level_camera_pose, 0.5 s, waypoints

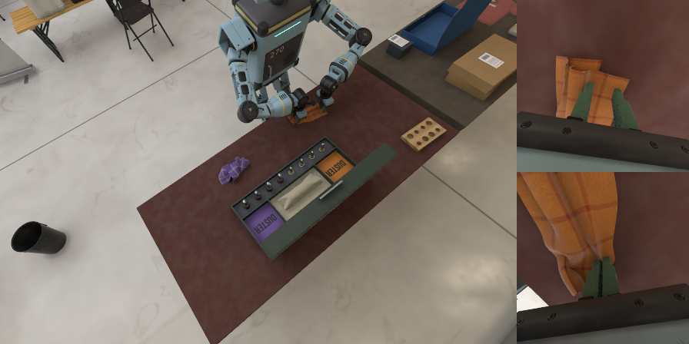R 135 1222 962, -1 100 2, 42 2 -91, 2. L 292 1211 1033, -1 100 2, 44 2 -90, 29. Base. Camera 2036, -8 89 45, 100 9 0
R534805491499600502542502409002 L573803508499600502544502410029 B500500500

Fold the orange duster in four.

R533806490499600502542502409000 L572803507500600501538501407044
